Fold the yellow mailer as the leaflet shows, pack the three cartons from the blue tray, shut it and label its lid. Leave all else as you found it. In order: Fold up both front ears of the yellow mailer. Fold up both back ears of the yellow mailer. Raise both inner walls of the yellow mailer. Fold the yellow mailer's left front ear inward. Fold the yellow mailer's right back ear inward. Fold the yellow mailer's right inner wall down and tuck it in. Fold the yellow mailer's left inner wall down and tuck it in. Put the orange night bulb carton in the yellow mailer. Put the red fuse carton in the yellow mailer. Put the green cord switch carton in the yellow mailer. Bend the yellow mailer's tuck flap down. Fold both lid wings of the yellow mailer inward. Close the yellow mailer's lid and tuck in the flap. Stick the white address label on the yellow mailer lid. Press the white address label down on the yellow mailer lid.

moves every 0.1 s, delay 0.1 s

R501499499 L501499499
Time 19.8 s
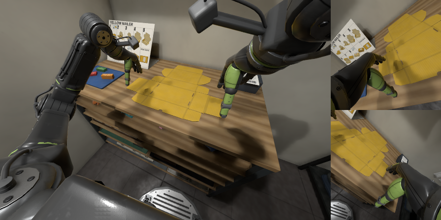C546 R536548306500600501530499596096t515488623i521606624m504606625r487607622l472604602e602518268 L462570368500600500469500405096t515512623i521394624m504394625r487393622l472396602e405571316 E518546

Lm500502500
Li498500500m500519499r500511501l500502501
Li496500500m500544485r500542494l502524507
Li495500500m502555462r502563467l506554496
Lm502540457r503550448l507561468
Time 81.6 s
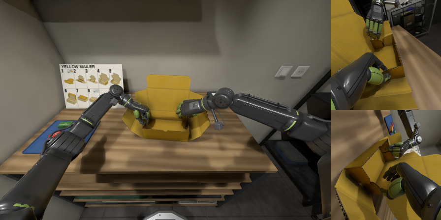C539 R525603359498586550400497502032t515524625i521570626m504570625r487571622l472573609e609563292 L471615355518592466402515486000t516460624i517449625m507455563r490457556l478458551e414587302 E500540

R506481499499500502500t500497500i500503500m500503500r500503500l500503500 L499511500
R514463496497499504500t500485500i500515500m500515500r500513500l500515500e511485490 L499510500
R521459494493499509500t500483500i500516500m500516500r500514500l500516500 L499508500e501500502
R526464492490499513500r500512500 L499506500
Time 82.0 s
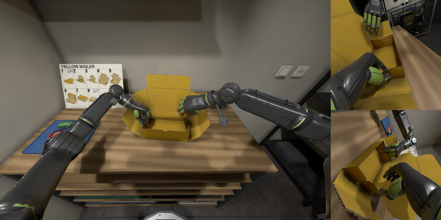C540 R529592357493588548400492501049t515515625i521579626m504579626r487579622l472583610e613558287 L471615354518592466402514486000t516460624i517449625m507455563r490457556l478458551e414586302 E500540

R534472490490498515500 L499504501
R540482488489498515500 L499503500
R544491487489499515500
R545500486489499515500
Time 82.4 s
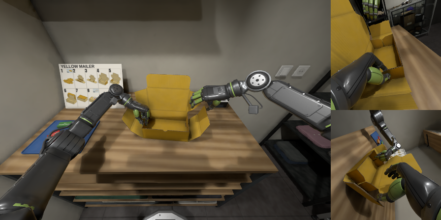C540 R544581352472590533405470501065t515506625i521587626m504587625r487587622l472589609e621562276 L471615354518592465402514486000t515460624i517448625m507455563r490457556l478458551e413586302 E500540

R545511487489498515500
R542521490489498515500
R535532494489499515500
R524541497489498514500
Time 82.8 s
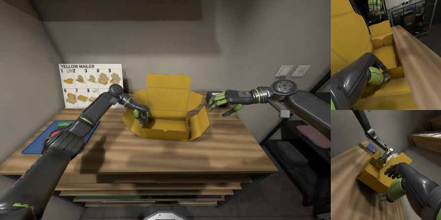C540 R561586347453586520413451505066t515506625i521587626m504587625r487587622l472589609e624566269 L471615354518592465402513486000t515460624i517448625m507455563r490457556l478458551e413586302 E500540

R505545499492498510500e492527505
R488543500495499506500e490530505 L499503499
R488526499e493520503
R495508499
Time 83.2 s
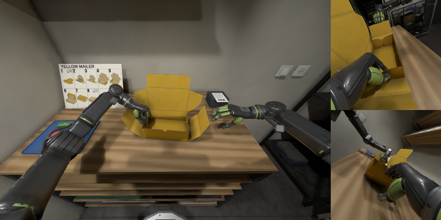C540 R564604346439579508422438510066t515506625i521587626m504587625r487587622l472589609e622577270 L471615354518592465402513486000t515460624i517448625m507455563r490457556l478458551e413586301 E500540

hold
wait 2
Lt503479491
R499498499
R498497498
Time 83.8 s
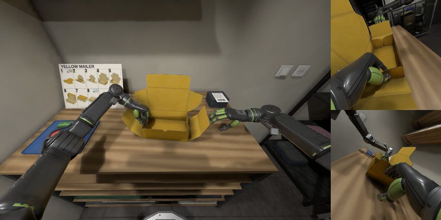C540 R563607346439579508422438510066t515506625i521587626m504587625r487587622l472589609e621579270 L471615354518592465402513486000t515460624i517448625m507455563r490457556l478458551e413586301 E500540

hold
hold
L499500498496500501500
L499497497493500501500
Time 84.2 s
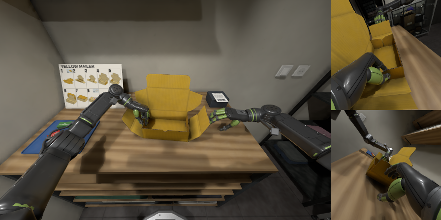C540 R563606346439579508422438510066t515506625i521587626m504587625r487587622l472589609e621579270 L471615354518592465402514486000t515460624i517448625m507455563r490457556l478458551e413586301 E500540

L500497497
L500499498498501500500
hold
hold
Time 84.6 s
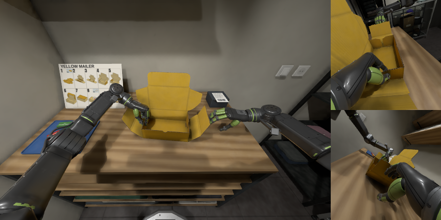C540 R563606346439579508422438510066t515506625i521587626m504587625r487587622l472589609e621579269 L471614353517590459402512485000t515460624i517448625m507455563r490457556l478458551e415585302 E500540

R489493501501500502500e497506502 L500501499498500501500
R478487503501500505500e493514505 L500501499497500501500
R474487503500500506500e491516506 Lt504478491
R474489503500500505500e492512505 L499501499498500500500
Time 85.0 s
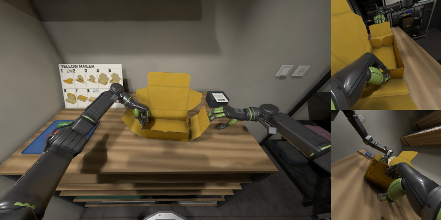C540 R558603346436576509424435509066t515506625i521587626m504587625r487587622l472589609e620582270 L471614353517589458402511485000t515460624i517448625m507455563r490457556l478458551e416584303 E500540

R474490503501501505500e492512505
R473492502501500505500e491514505
R472495501501500506500
R472497502501500505500
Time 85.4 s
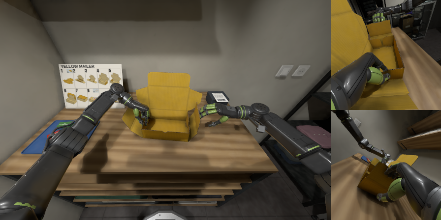C540 R545599348429570509430429509065t515506625i521587626m504587625r487587622l472589609e615589273 L471613353517589457402511485000t515460624i517448625m507455563r490457556l478458551e416584303 E500540

R472499502501500503500i500501499
R472501502
R474505501500500499500
R477507501500500497500
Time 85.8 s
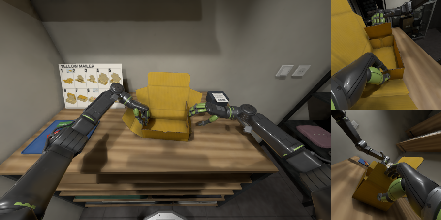C540 R535599349427567510433426509066t515506625i521587625m504587625r487587622l472589609e612591276 L471613353517589457402511485000t515460624i517448625m507455563r490457556l478458551e416584303 E500540

R480511501499500493500
R483513501499500489500m500501500 Lt505478491
R487514500499500488500e498489510
R492514500498500488500m500502501
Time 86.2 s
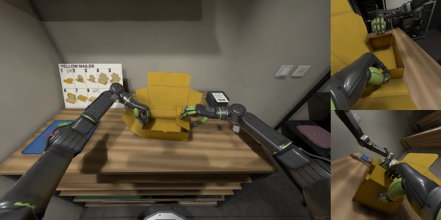C540 R526604350434574509426433509066t515506625i521587625m504586625r487587622l472589609e609591280 L471613353517589457402511485000t515460624i517448625m507455563r490457556l478458551e416584303 E500540

R496515500499501492500
R499515499500500496500
R501514498500500497500
R501511499500500497500i500499501
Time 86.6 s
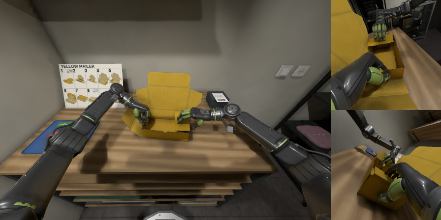C540 R525612350443582508419443510067t515506625i521588625m504589626r487587622l472589609e609590282 L471614353517589457402512485000t515460624i517448625m507455563r490457556l478458551e416584303 E500540

R501506499500500497500m500498500
R500502499
Rm501498499
hold
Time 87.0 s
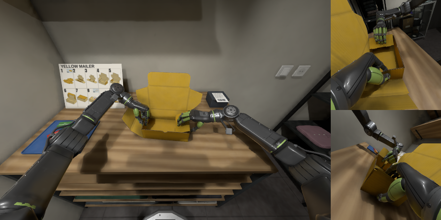C540 R525614350446584508417445511067t515506625i521588626m504588626r487587622l472589609e609590282 L471614353517589457402512485000t515460624i517448625m507455563r490457556l478458551e416584303 E500540

Ri500498500
Rt500504500i500501500m500499500r500495500l500496500
R501502500499500493500m499500500
R503505501498500486500t500504500i500502500r500499500l500496500
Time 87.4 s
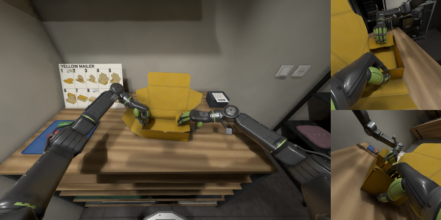C540 R525615350447585507416447511065t515508625i521588626m504588625r487585622l472586610e609589282 L471614353517589457402512485000t515460624i517448625m507455563r490457556l478458551e416584303 E500540

R504505501497500483500t500504500r500501500l500496500
R504506500497500482500t500504500i500502500l500496500
R503507500498500482500t500504500l500496500
R502507499498500483500t500504500l500496500e495482513
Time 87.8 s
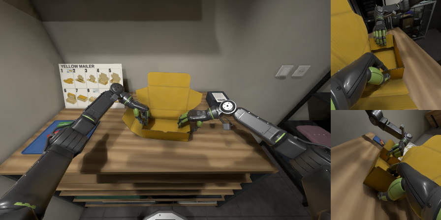C540 R528617350467594504406467512062t515512625i521590626m504588625r487587622l472582609e608583286 L471614353517589457402512485000t515460624i517448625m507455563r490457556l478458551e416584303 E500540

R502507498497500483500t500504500i500501500l500501500e493482514 Lt506478491i504522490
R502508498497500483500i500502500e491487513
R500505499499500489500t500503500
Rt500503500r501500500
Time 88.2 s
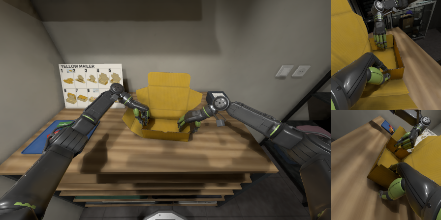C540 R529621350495600501401495513059t515516625i521592626m504588625r487587622l472583609e605576292 L471614353517589457402512485000t515460624i517448626m507455563r490457556l478458551e416584303 E500540

Rt500503500i500502500
Rt500503500
R501500499t500503500
Ri500502500r499500500 L500502498
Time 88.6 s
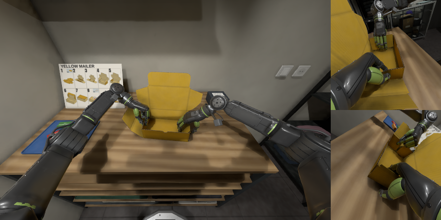C540 R529621350496600501401496513056t515520625i521594626m504589625r488588622l472583609e605576292 L471614353517589457402512485000t516460624i517448626m507455563r490457556l478458551e416584303 E500540

R502500499500500504500t500503500
R504500499501500509500
R505500499502501511500t500502500i500502500m500500501
R504499499502501511500t499503500
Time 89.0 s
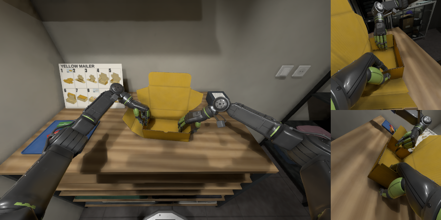C540 R530622350488599502402487513054t516523625i521596626m504589625r487588622l472583609e606578290 L471614353517589457402512485000t516460624i517448626m507455563r490457556l478458551e416584303 E500540

R502498499501500507500
Rt500503500i500501500l500499500
Rt500503500r501500500l500499500
Rt500503500i500501500
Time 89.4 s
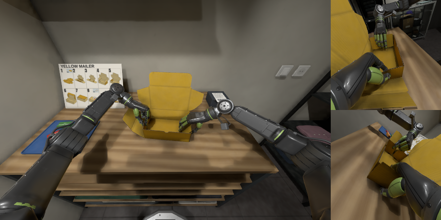C540 R531622350479598503403479512053t515526625i521598626m504589626r487588622l472584609e608580287 L471614353517589457402512485000t516460624i517448626m507455563r490457556l478458551e416584303 E500540

R500499499t500503500i500501500
hold
Rt500503500i500501500
R499499499499501498500t500478500i500487500m501496499r500498500l500507500
R498499499499500493500
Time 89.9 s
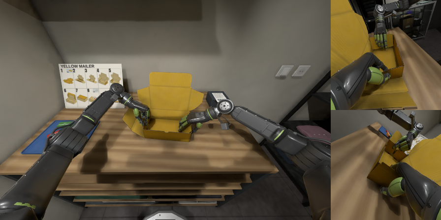C540 R531622349479598503403479512050t515530625i521599626m504589626r488589622l472584609e608580287 L471614353517589457402512485000t516460624i517448626m507455563r490457556l478458551e416584303 E500540

R496499500499500489500m501495499l500503500
R496499500498500487500
R497499499499500489500m500497500
hold
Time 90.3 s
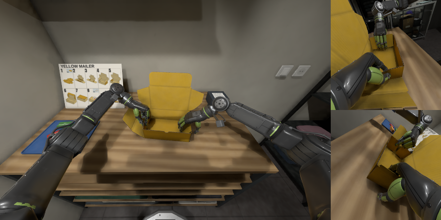C540 R530621350496600501401496513064t515508625i521586626m505586625r488587622l472589609e605576292 L471614353517589457402512485000t516460624i517448626m507455563r490457556l478458551e416584303 E500540

R500499499500500499500
hold
Rm499499500
Rt500504500i500496500l500497500 Lt505479491i504523489
Rm499500500l500497500
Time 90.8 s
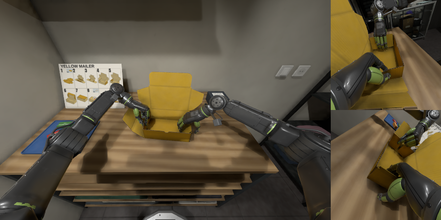C540 R530622349498600501401498513063t515507625i521586626m504585625r488587622l472589609e604576292 L471614353517589457402512485000t516460624i517448626m507455563r490457556l478458551e416584303 E500540

Ri500501500m501500500l500498500
Rt500504500l499501499
Rt500504500l499503498
Ri500501500l499505498
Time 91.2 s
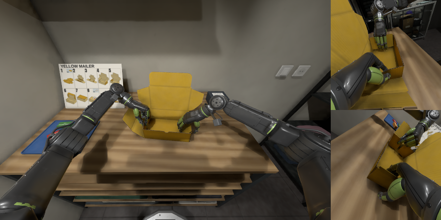C540 R530622349498600501401498513059t515512625i521587626m505586625r488587622l473583611e604576293 L471614353517589457402512485000t516460624i517448626m507455563r490457556l478458551e416584303 E500540

Rt500504500m499500500l499508498
Ri500501500
Rt500504500i500501500
Rt500503500
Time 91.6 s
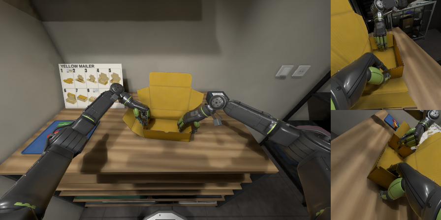C540 R530622349498600501401498513055t515516625i521587626m504586625r488587622l473590609e604576293 L471614353517589457402512485000t516460624i517448626m507455563r490457556l478458551e416584303 E500540

Rt500504500i500501500
Ri500501500
Rt500503500
Rt500503500i500501500
Ri500502500
Rt499503500
Rt499503500
Rt500503500i500502500
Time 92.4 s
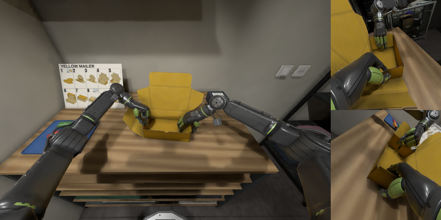C540 R530622349498600501401498513050t515523625i521590626m504586625r488588622l472591609e604576293 L471614353517589457402512485000t516460624i517448626m507455563r490457556l478458551e416584303 E500540

Rt500503500
Rt500503500
Rt500503500i500502500
Rt500503500 Lt504480491
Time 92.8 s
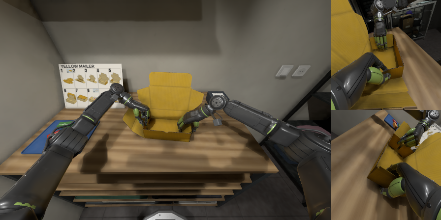C540 R530622349498600501401498513047t515527625i521592626m504586625r488587622l472591609e604576293 L471614353517589457402512485000t516460624i517448626m507455563r490457556l478458551e416584303 E500540

Rt500503500
Rt500503500i500502500
Rt500503500
hold
Rt500502500i499502500
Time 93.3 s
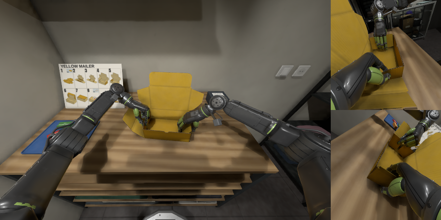C540 R530622349498600501401498513044t515532625i522595626m504586625r488588622l472591609e604576293 L471614353517589457402512485000t516460624i517448626m507455563r490457556l478458551e416584303 E500540

Rt500503500
hold
Rt500501499i500502499
Rt501512495i500494501m500496500r500498500
Rt503527488i500484502m500491499r500496500l500499500
Rt505538479i500476501m501487498r500493500l500498501
Rt504533482r500492500l500498501
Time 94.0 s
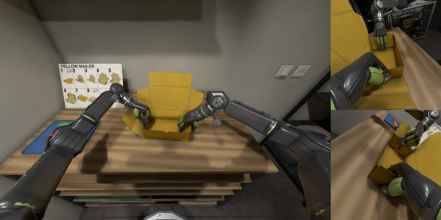C540 R530622349499600501401498513030t516541622i521586627m504584625r488587621l473590609e604576292 L471614353517589457402512485000t515460624i517448626m507455563r490457556l478458551e416584303 E500540

Rt503527485m500487497r500491499l500497501
Ri499486499m500486497r500491499l500499500
Rt503527485r500491499
Ri500487499r500491499
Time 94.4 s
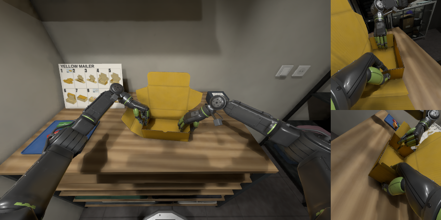C540 R530622349498600500401498513026t516543621i521584627m504583626r488586621l473586610e604576292 L471614353517589457402512485000t515460624i517448626m507455563r490457556l478458551e416584303 E500540

hold
hold
R499498500501500503500
R500498499502500509500t503528485m500486496
